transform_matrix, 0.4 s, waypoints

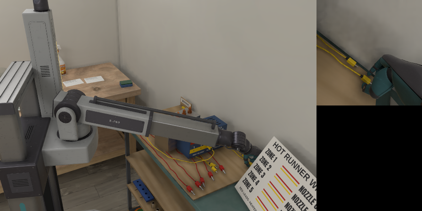R 901 -92 877, 10 4 -99, 93 35 11, 9, tips 15 27 122, 15 67 123, 6 36 87, -8 32 78, -18 32 71. Base. Camera 249 -1257 1884, 13 87 -48, 99 -14 1
matrix: -0.348 0.932 0.099 0.901 0.938 0.346 0.036 -0.092 -0.001 0.106 -0.994 0.877; gripper: 0.009; thumb: 0.015 0.027 0.122; index: 0.015 0.067 0.123; middle: 0.006 0.036 0.087; ring: -0.008 0.032 0.078; little: -0.018 0.032 0.071
base: 0.000 0.000 0.000

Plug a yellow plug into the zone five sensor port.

matrix: -0.347 0.932 0.102 0.901 0.938 0.345 0.037 -0.093 -0.001 0.108 -0.994 0.877; gripper: 0.002; thumb: 0.014 0.033 0.122; index: 0.015 0.065 0.123; ring: -0.009 0.031 0.078
